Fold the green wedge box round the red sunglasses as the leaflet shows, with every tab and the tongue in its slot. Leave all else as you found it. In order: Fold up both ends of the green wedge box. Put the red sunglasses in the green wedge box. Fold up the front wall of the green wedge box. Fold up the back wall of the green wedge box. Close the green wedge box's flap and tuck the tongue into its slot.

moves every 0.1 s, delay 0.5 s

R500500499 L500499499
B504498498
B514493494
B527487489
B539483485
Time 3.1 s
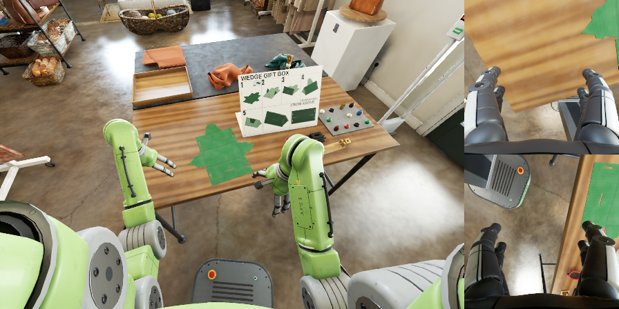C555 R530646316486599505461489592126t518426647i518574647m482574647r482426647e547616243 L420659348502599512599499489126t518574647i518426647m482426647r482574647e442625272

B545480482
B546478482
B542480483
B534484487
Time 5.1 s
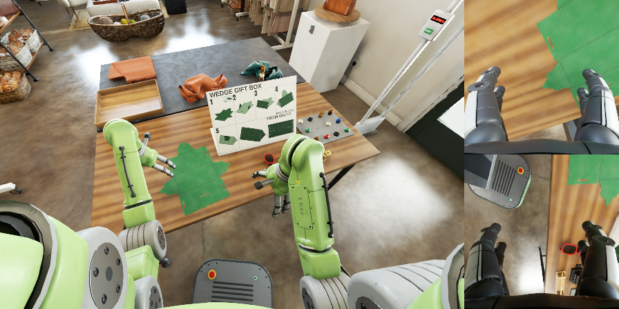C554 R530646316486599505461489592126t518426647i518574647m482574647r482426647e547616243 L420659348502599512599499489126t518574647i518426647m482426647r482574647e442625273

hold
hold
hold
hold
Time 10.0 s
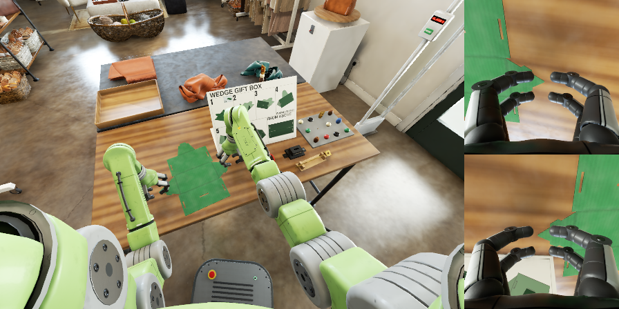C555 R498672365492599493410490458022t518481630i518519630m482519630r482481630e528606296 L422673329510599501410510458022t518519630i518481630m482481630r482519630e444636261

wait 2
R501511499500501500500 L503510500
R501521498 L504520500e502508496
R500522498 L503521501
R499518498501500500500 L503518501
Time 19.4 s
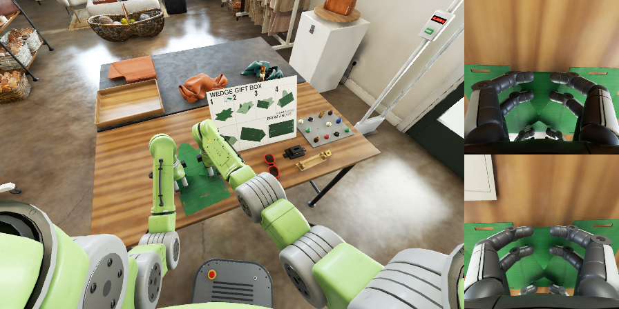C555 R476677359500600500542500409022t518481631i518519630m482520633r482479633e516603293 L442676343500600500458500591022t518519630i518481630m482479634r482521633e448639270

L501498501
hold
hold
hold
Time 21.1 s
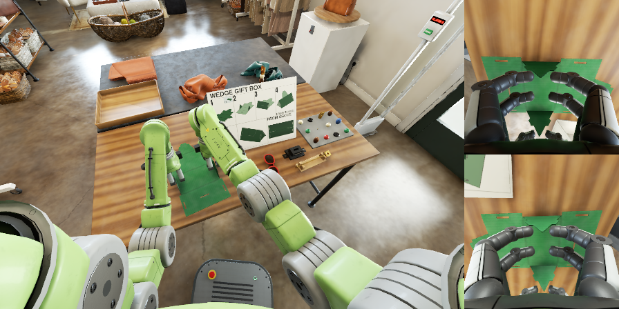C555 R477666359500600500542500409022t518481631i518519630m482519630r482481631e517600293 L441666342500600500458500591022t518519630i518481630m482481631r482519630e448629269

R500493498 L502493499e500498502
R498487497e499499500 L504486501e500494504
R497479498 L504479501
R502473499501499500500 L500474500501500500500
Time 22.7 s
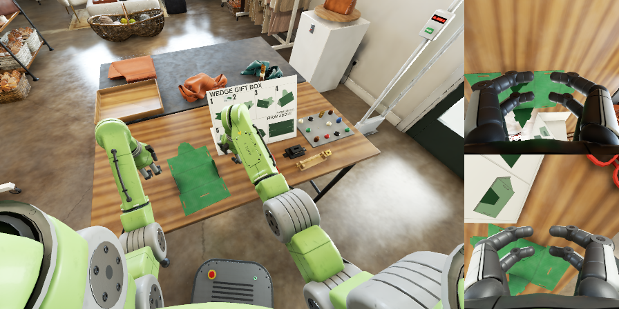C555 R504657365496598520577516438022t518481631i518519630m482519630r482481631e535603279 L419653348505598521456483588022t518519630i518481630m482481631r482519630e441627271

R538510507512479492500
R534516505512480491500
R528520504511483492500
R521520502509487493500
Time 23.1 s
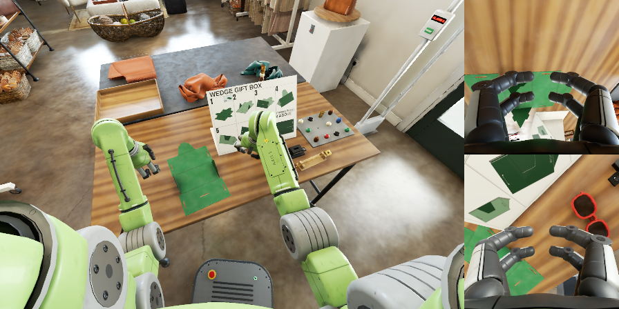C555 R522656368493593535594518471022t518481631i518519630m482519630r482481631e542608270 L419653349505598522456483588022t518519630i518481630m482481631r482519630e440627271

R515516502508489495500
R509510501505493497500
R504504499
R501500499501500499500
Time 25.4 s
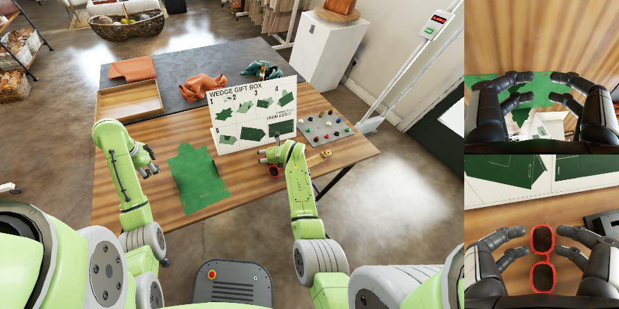C555 R543672372493583555599500513048t518468633i518531633m482531633r482469633e548620260 L419653349505598522456483588022t518519630i518481630m482481631r482519630e441627271

hold
R500500499
hold
hold
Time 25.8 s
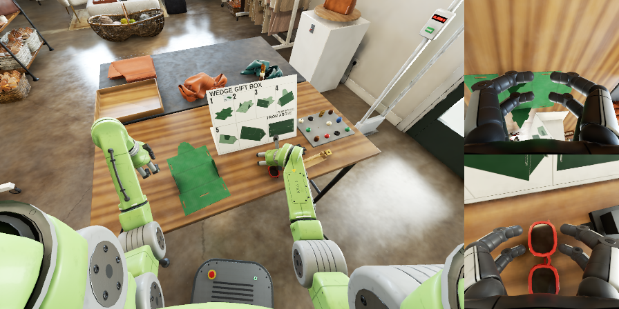C555 R543677372493583555599500513055t518465635i518536636m482536636r482464636e548622260 L419652349505598522456483588022t518519630i518481630m482481631r482519630e440627272

hold
Rt500505495i500495494m500495494r500505495
Ri500490494m500490494
Rt500504496i500496496m500496496r500505496
Ri500497499m500497499r500504499
Ri500497500m500497500r500505500
Rt500501500m500499500r500501500
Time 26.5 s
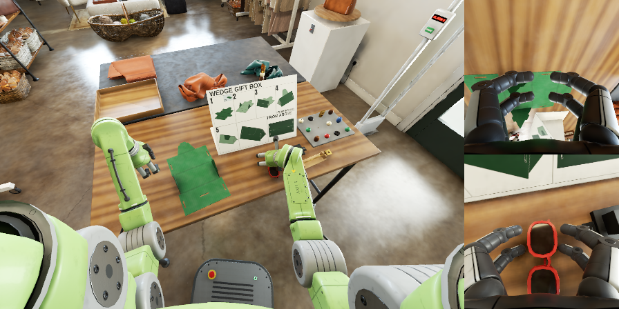C555 R543678372493583555599500513056t518464636i518536636m482536636r482464635e548622260 L419652349505598522456483588022t518519630i518481630m482481631r482519630e440627272

Rt500502500
Rt500503500
Ri500498499m500497498r500503498
Rt500507498i500490496m500488496r500512496
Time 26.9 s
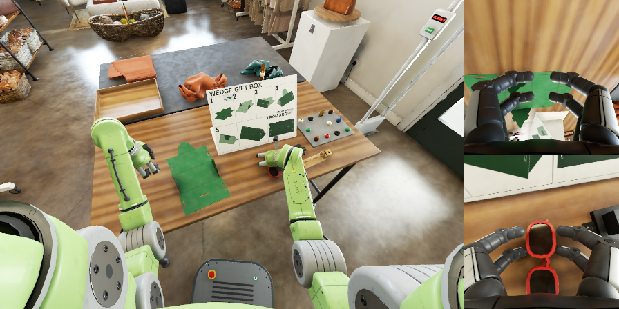C555 R543678372493583555599500513044t518469631i518529631m482530631r482470631e548622260 L419652349505598522456483588022t518519630i518481630m482481631r482519630e440627272

Rt500512495i500481491m500480491r500520491
Rt500515493i500479489m500475488r500525488
R500498499t500496502i500509504m500498500r500502500
R500496499r500502501e500506501 Le500499501
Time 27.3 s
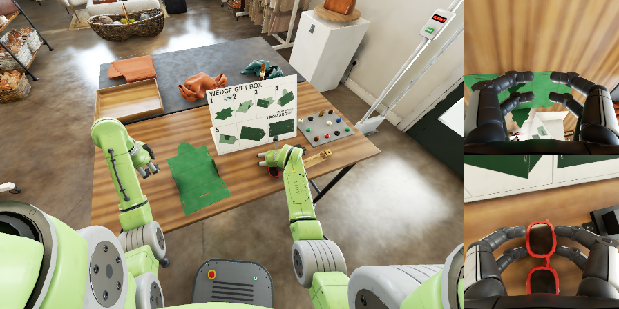C555 R543677372493583555599500513039t518471631i518526631m482529631r482470631e548622260 L419652349505598522456483588022t518519630i518481630m482481631r482519630e440627272

R500492499e500507501
R501486499r500504500
R500480499r500505499
R500475499m500496499
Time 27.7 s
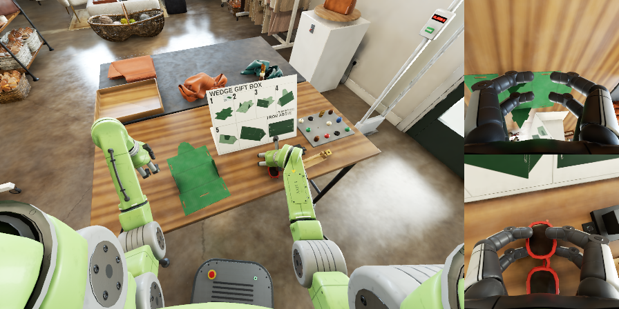C555 R543678372493583555599500513007t518485625i518507622m482527630r482472630e548622260 L419652349505598522456483588022t518519630i518481630m482481631r482519630e440627272

R500470500r500506498
R500466500m500495499
R499465498499502501500m500494499r500507498
R497466496497506502500r500507498
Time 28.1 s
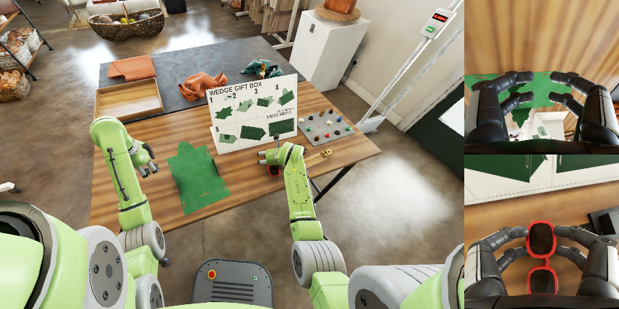C555 R543672372493583555599500513036t518474631i518525631m482528631r482471632e548622260 L419651349505598522456483588022t518519630i518481630m482481631r482519630e440626272

R495473493494511502500
R492487490492517503500m500493498r500507497
R490497488492521504500m500492498r500508497
R490499488492522503500m500492497
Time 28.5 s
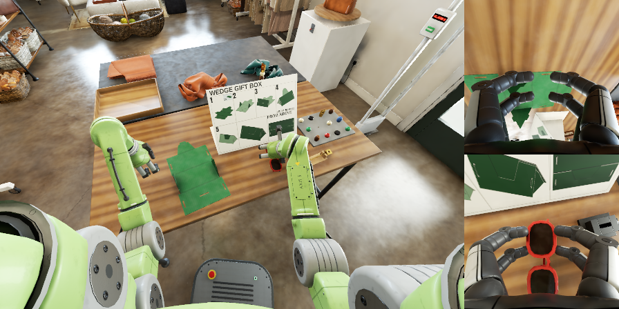C555 R543659372493583556599500513036t518474631i518526631m482529631r482472631e548618261 L419651349505598522456483588022t518519630i518481630m482481631r482519630e440626272

R491498488492521503500m500491497
R490499488493522502500r500508497
R490500488494522501500m500491497
R490499487494522501500m500490497r500509497
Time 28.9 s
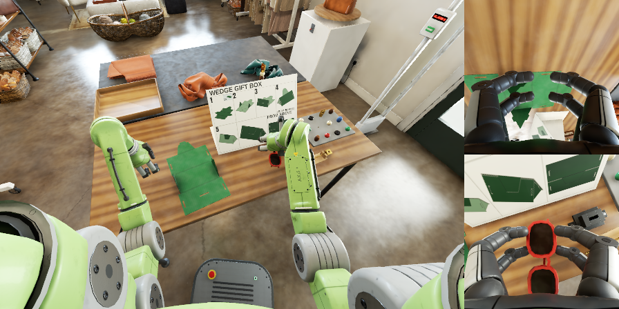C555 R540650369500587549600505493036t518474631i518526631m482529632r482472631e546615264 L419651349505598522456483588022t518519630i518481630m482481631r482519630e440626272

R490499487494522501500m500490496
R490499488495522500500m500489496
R490499488496523499500r500510496
R490499488496523499500m500489496
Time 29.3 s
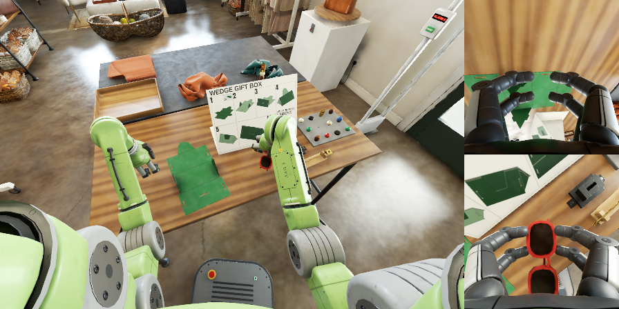C555 R536650364511592538591506460036t518474631i518526631m482529631r482472631e542612267 L419651349505598522456483588022t518519630i518481630m482481631r482519630e440626272

R491499488497522498500
R491499488497522497500m500488496
R490500487497523497500m500488495r500511496
R490500488498523496500
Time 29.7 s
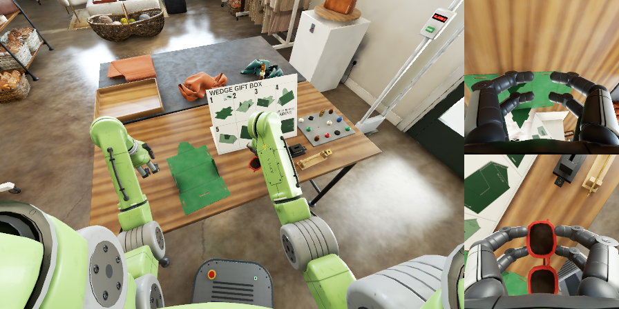C555 R532650358521594525572503431036t518474631i518526631m482528631r482472631e539609271 L419651349505598522456483588022t518519630i518481630m482481631r482519630e441626272

R491499488499522495500m500487495
R491499488499522495500
R491499488500522494500r500512496 L501499499
R490499488500521493500m500487495r500512495e489483510
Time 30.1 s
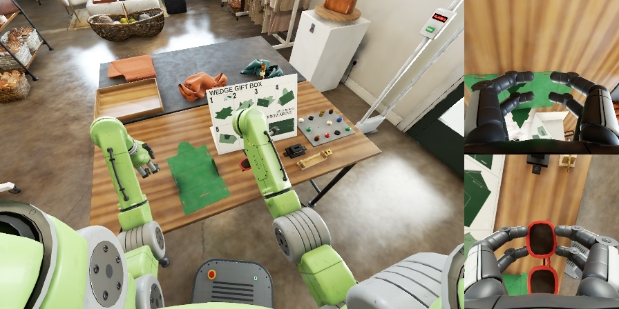C555 R527650353531594512544497410036t518474631i518526631m482528631r482472631e534606275 L419651349505598522456483588022t518519630i518481630m482481631r482519630e441626272

R491500488501521493500m500486495e489482510
R491500488501521493500 Le500503502
R491500487501521492500r500513495
R491499488502521491500
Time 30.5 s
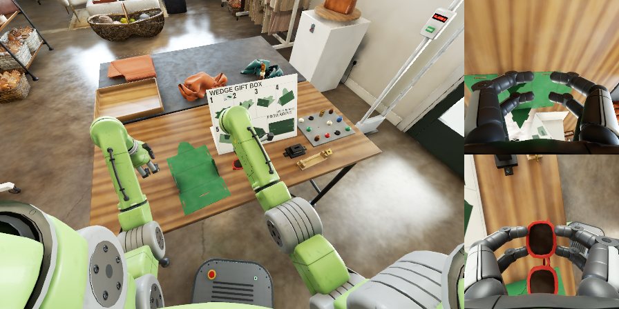C555 R523650348540592499511494401036t518474631i518526631m482528631r482472631e530602279 L419651349505598522456483588022t518519630i518481630m482481631r482519630e441626271

R493499491502516492500m500486494
R497499494m500485494r500514495
hold
R502499498500500501500
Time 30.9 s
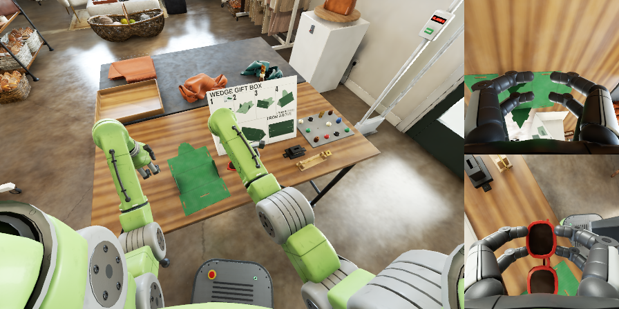C555 R519651342547587485478496403036t518474631i518526631m482528631r482472631e525596284 L419652349505598522456483588022t518519630i518481630m482481631r482519630e441628272

hold
Rr500515494
Rm500484494
hold
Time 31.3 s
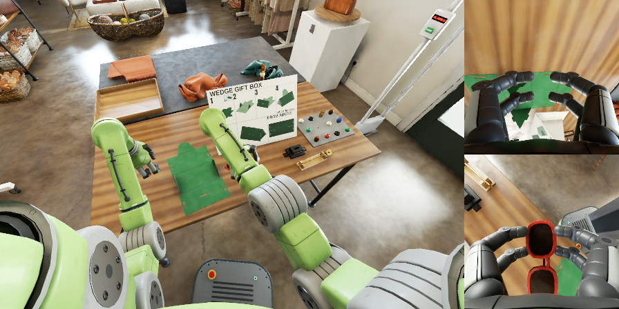C555 R517651339552582478461500408036t518474631i518526631m482528631r482472631e522592285 L419652349505598522456483588022t518519630i518481630m482481631r482519630e441627271

B500500501
Rr500516494 B501499503
R501500499 B501499504
Rm500483494 B501499505
B501499507
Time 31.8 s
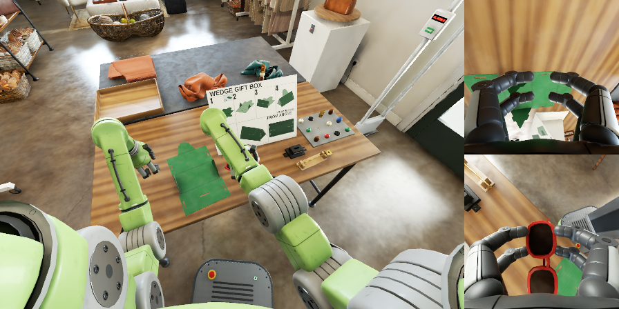C555 R517651339552583478461500408036t518474631i518526631m482527631r482472631e522592286 L419652349505598522456483588022t518519630i518481630m482481631r482519630e441627272

Rr500517494 B502498508
Rr500517493 B502498509
R501499499m500483493 B502498511
B502497512
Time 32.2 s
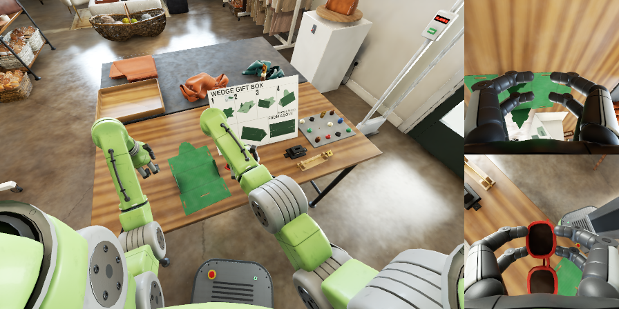C555 R517651339551583478461500408036t518474631i518526631m482527631r482472631e522593286 L419652349505598522456483588022t518519630i518481630m482481631r482519630e441627272

Rr500518493 B503497512
B503497513
Rm500482493 B503497515
B503497515
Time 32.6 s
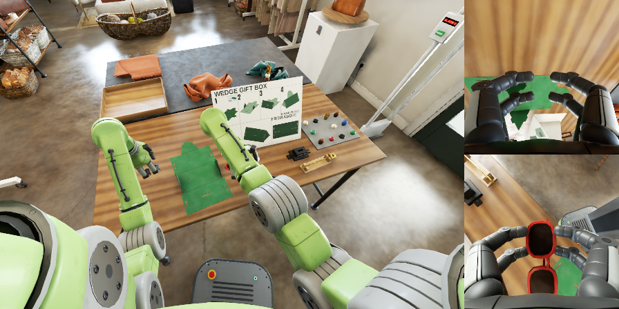C555 R517651339551583478461500408036t518474631i518526631m482527631r482472631e522593286 L419652349505598522456483588022t518519630i518481630m482481631r482519630e441627272

B503497516
Rr500519492 B503497516
Rm500482492 B503496517
B503496517
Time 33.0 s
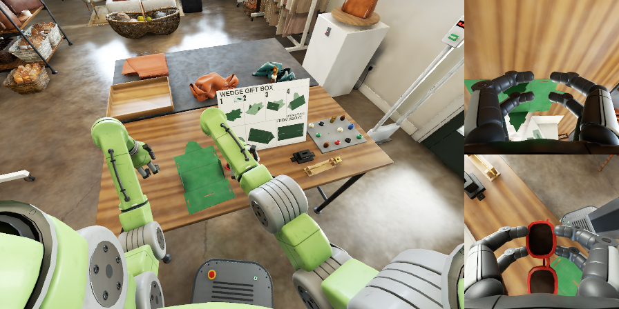C555 R517651339551583478461500408036t518474631i518526631m482527631r482472631e522593286 L419652349505598522456483588022t518519630i518481630m482481631r482519630e441627272

B504496518
Rm500481492 B504497518
Rr500520492 B503497517
B503496517
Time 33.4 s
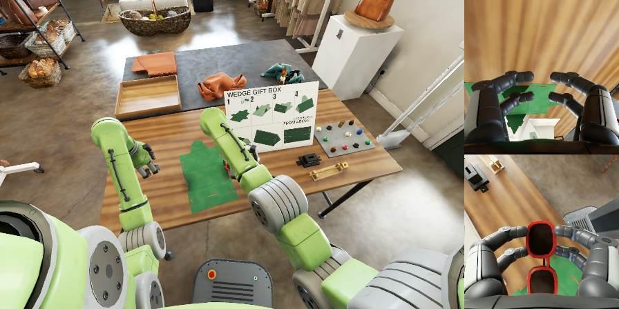C555 R517651339552583478461500408036t518474631i518526631m482527631r482472631e522593286 L419652349505598522456483588022t518519630i518481630m482481631r482519630e441627272

B504496517
B504496517
B503497517
Rr500520491 B503497517
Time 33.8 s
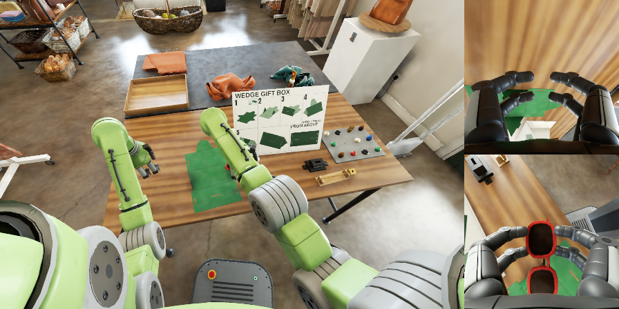C555 R517651339551583478461500408036t518474631i518526631m482527631r482472631e522593286 L419652349505598522456483588022t518519630i518481630m482481631r482519630e440627271

Rm500480491 B503497516
Rr500521491 B503497514
B503497513
B503497513
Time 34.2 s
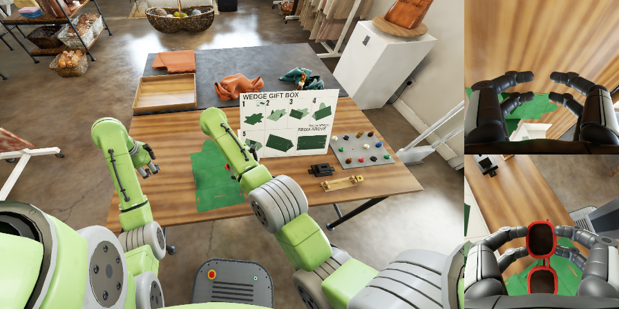C555 R517651339551583478461500408036t518474631i518526631m482527631r482473631e522593286 L419652349505598522456483588022t518519630i518481630m482481631r482519630e440627272

B502497513
B502497511
B502498510
Rm500479491 B502499509
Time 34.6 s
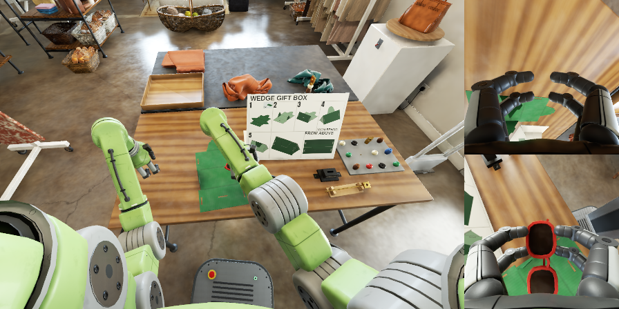C555 R517651339552583478461500408036t518474631i518526631m482527631r482473631e522593286 L419652349505598522456483588022t518519630i518481630m482481631r482519630e441627272

Rr500522490 B501499507
B501498506
Rm500479490 B501499505
B501499503
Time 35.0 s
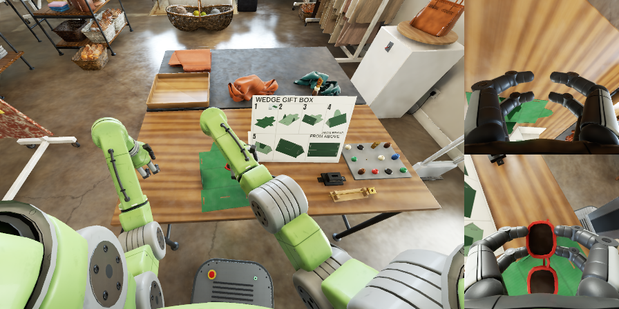C555 R517651339552583478461500408036t518474631i518526631m482527631r482473631e522593285 L419652349505598522456483588022t518519630i518481630m482481631r482519630e441627272

B500500502
B500499503
B503497514
Rm500478490 B507493532
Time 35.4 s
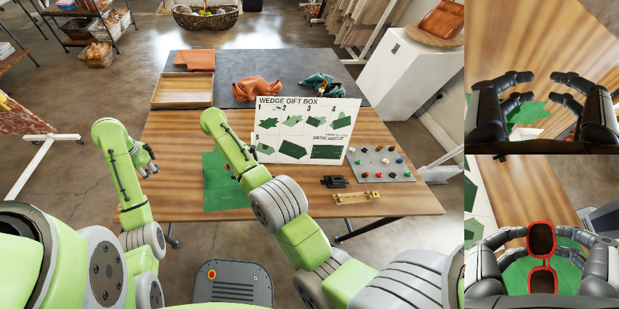C555 R517651339552583478461500408036t518474631i518526631m482527631r482473631e522593286 L419652349505598522456483588022t518519630i518481630m482481631r482519630e441627272

B510490547
B511489552
Rr500523489 B509491546
B506494532
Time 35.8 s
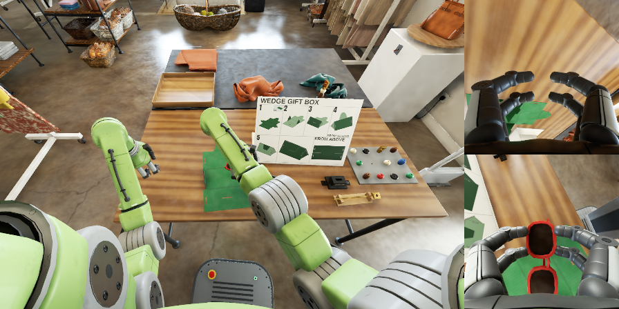C555 R517651339552583478461500408036t518474631i518526631m482527631r482473631e522593286 L419652349505598522456483588022t518519630i518481630m482481631r482519630e441627272

B503497514
Rm500478489
hold
Rm500477489
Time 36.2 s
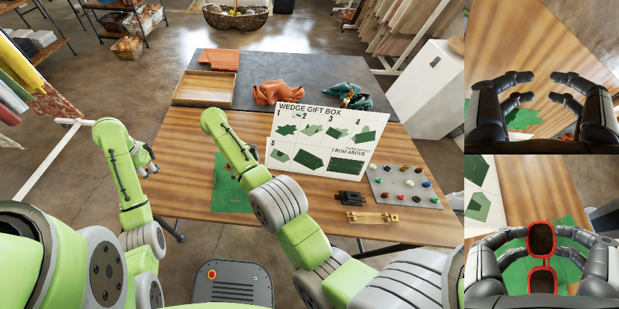C555 R516651339551583478461500408036t518474631i518526631m482527631r482473631e522593285 L419652349505598521456483588022t518519630i518481630m482481631r482519630e440627271

hold
hold
hold
Rr500524489
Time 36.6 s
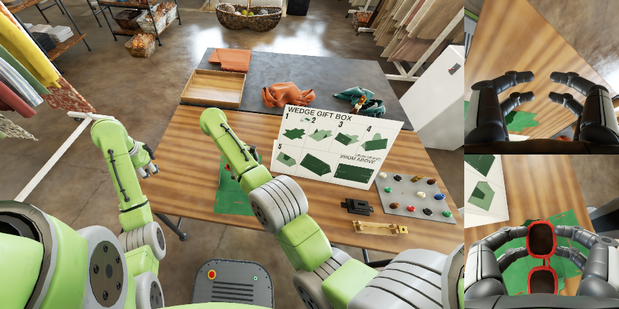C555 R517651339552583478461500408036t518474631i518526631m482527630r482473631e522593286 L419652349505597522456483588022t518519630i518481630m482481631r482519630e441627272

hold
Rr500524488
hold
R501500500500498500500
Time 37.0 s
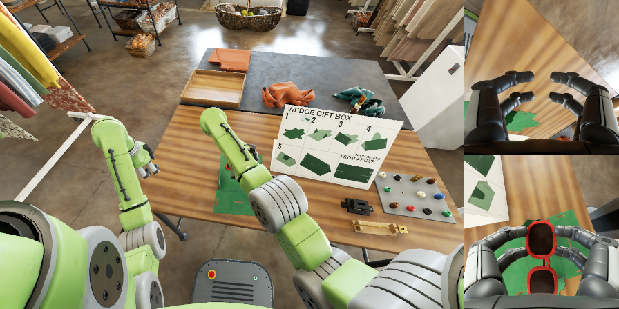C555 R517651339551583478461500408036t518474631i518526631m482527630r482473631e522593286 L419652349505598521456483588022t518519630i518481630m482481631r482519630e441627271

R501502502500490500500m500476489
R500505503500483500500
R500510503500480500500
R501516502501482500500
R501524501501489501500
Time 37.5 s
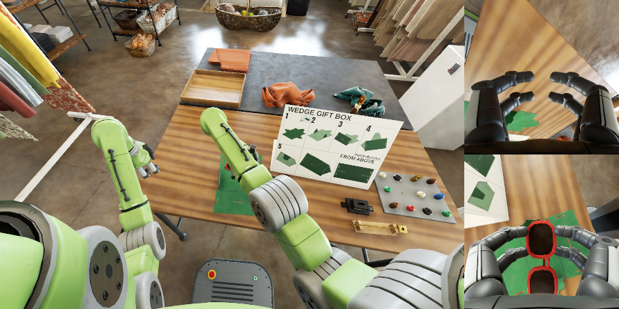C555 R517651339552583478461500408036t518474631i518526631m482527630r482473630e522593286 L419652349505598522456483588022t518519630i518481630m482481631r482519630e441627272

R501528500
R501527499r500525488
R500525499500500500500
R500522499
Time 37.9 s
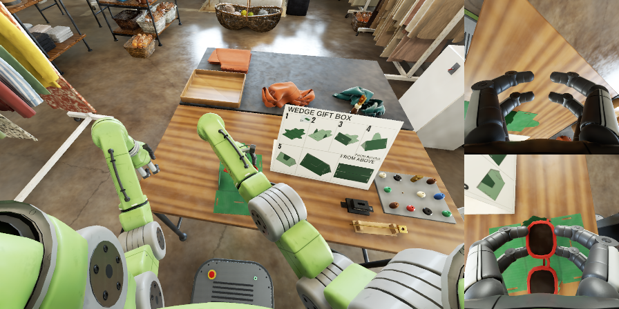C555 R517655341555583491485500401036t518474631i518526631m482527630r482473630e523601280 L419652349505598522456483588022t518519630i518481630m482481631r482519630e441627272

R501518499
R501515499m500475488
R501512499
R501510499
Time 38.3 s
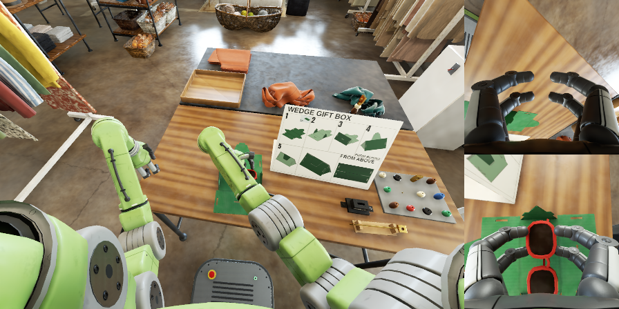C555 R517666342556583495491500400036t518474631i518526631m482527630r482473630e523609280 L419652349505598522456483588022t518519630i518481630m482481631r482519630e441627272

R501507499
R501503499r500525487
hold
hold
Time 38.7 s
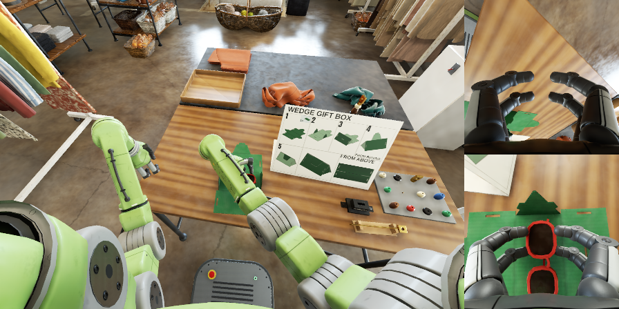C555 R517674342556583494490500400036t518474631i518526631m482527630r482473630e522612280 L419652349505598522456483588022t518519630i518481630m482481631r482519630e441627272

R500498499t500497500i500504500m500478489r500522489
R499497499t500492503i500510504m500482496r500518495
R497494499t500489509i500514511m500485507r500515506
R495491499t500484515i500517515m500493516r500508516
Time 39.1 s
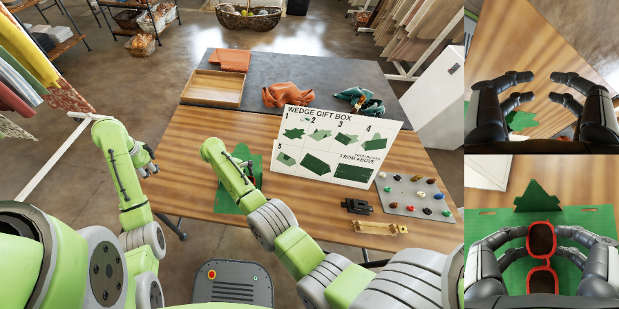C555 R517677342556583495491500400036t518474631i518526631m482527630r482473630e523614280 L419652349505598522456483588022t518519630i518481630m482481631r482519630e441627272

R496489499t500483512i500514510m500497514r500503514
R498487500t500482506i500517505m500512511r500490511
R500481502500500502500t500483502i500518502m500524507r500476507
R500477505501500505500t500484500i500516501m500531502r500468502 L504499498
R499484509501500510500m500525495r500473496 L516501492500503501500
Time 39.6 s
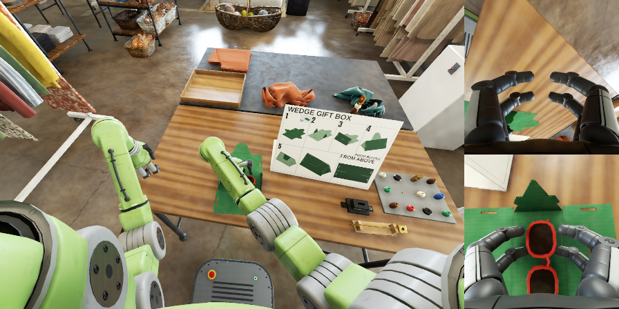C555 R515675342555583495491500400058t518464637i518538639m482528638r482472637e522613281 L419652349505598522456483588022t518519630i518481630m482481631r482519630e441627272

R499492514501500514500m500515494r500484494 L530504485499506501500e513501483
R499498517501500516500m500508495 L541506480498507502500e515501477
R499501517501500517500 L546506478498508502500e515500473
R499501517502500517500 L548507477498509502500e512500473
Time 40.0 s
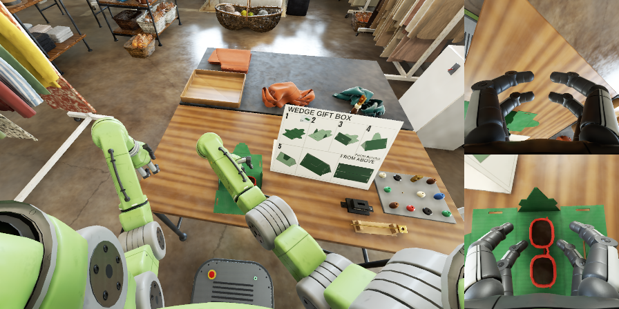C555 R514668343554584495491500400103t518441647i518560647m482546653r482456653e522609281 L419652349505598522456483588022t518519630i518481630m482481631r482519630e441627271

R498500517502500517500 L548507478498509501500e509500475
R498502516502500517500 L548508477498509501500
R498502517502500517500 L548507477498509501500
R498501517502500517500 L548508477498509501500
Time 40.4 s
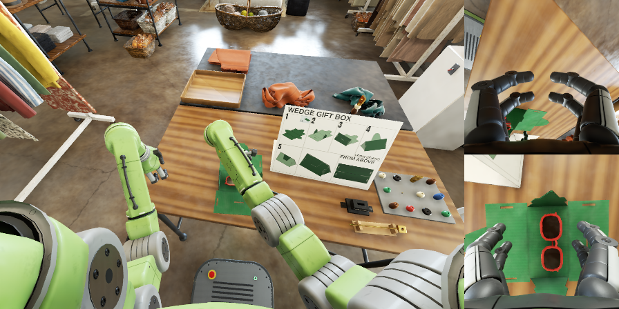C555 R513666350535594496491500400116t518434647i518565647m482565647r482435647e527611284 L433655342504598519464483592022t518519630i518481630m482481631r482519630e447628261

R498501517502500517500 L548508477498509501500
R498503517502500517500 L548508477498509501500
R498506516502500516500 L549508477498509501500
R499512512502500512500 L548508477497509501500
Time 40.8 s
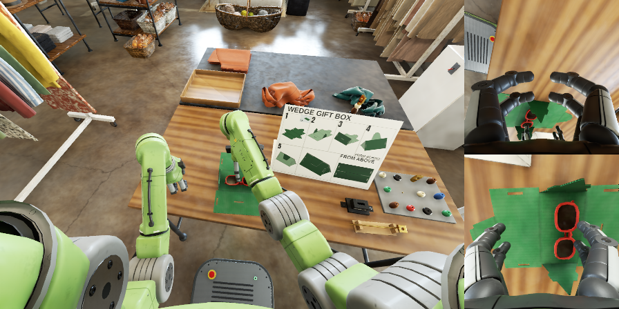C555 R511667358511599499491500400116t518434647i518565647m482566647r482434647e531613287 L453657332503599517477484596022t518519630i518481630m482481631r482519630e449628251

R500517508502500508500 L548508477497509501500
R500517503501500505500 L547509478498508501500
R500514500 L544512480498508501500
R500511499 L532519485498506500500
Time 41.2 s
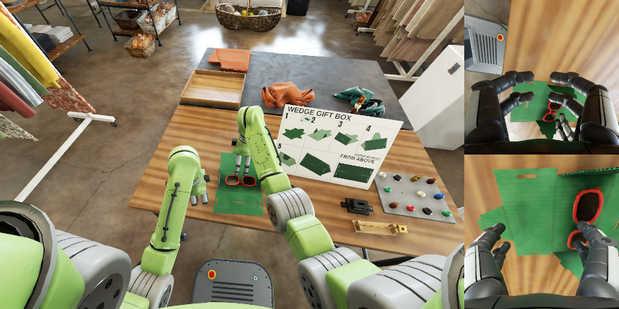C555 R509668366486599501491500400116t518434647i518565647m482566647r482434647e536615291 L474661322502599514491486599022t518519630i518481630m482481631r482519630e448628246

R500509498 L519525490499503499500
R500507498 L509525495
R500509498 L503519499500501499500
L500510500
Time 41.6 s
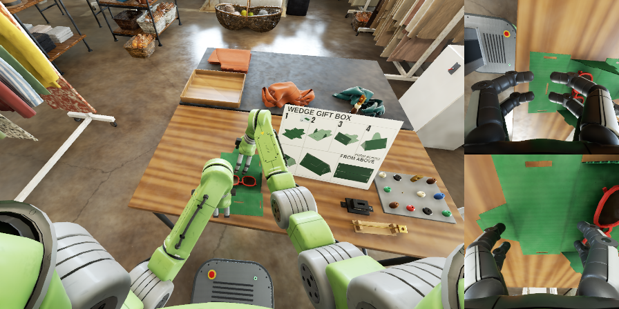C555 R508675369476597502491500400116t518434647i518565647m482566647r482434647e538617292 L494665312500599511504489599022t518519630i518481630m482481631r482519630e449628249

hold
hold
Ri500497501 L500500500
Rt500499499 L500501500
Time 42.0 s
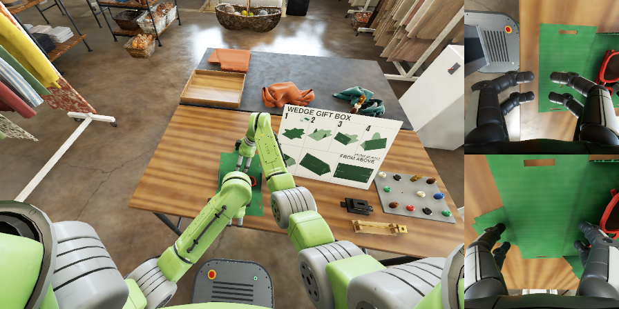C554 R508677370476597502491500400118t518434647i518567646m482566647r482434647e538617293 L501675309500600510508490599022t518519630i518481630m482481631r482519630e449631249

L500507502
Ri500496502 L500512504
L499513504500499500500
Ri500495502 L500510503
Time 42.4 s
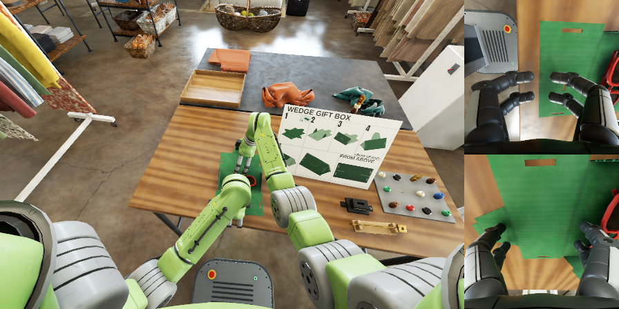C554 R508677370476597503491500400118t518434647i518568646m482566647r482434647e538617293 L501677309501600510509490599022t518519630i518481630m482481631r482519630e449632249

L500506502500500500500
Rt500499501i500494502 L500503503
L500503506
L500502508
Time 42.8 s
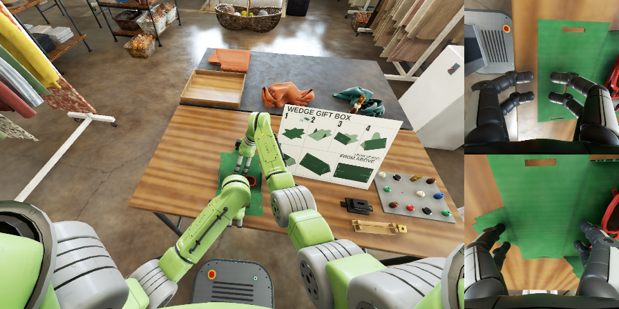C554 R508677370476597502491500400118t518434646i518568646m482566647r482434647e538617293 L501681311501600510508490599022t518519630i518481630m482481631r482519630e449633249

L500498505501500500500
Ri500495502 L500495503503500500500i500502501m500501501
Rt501501500 L500490502505500500500m500503500e497502497
Ri500494502e501502496 L500485503505500500500i500504500e498502497
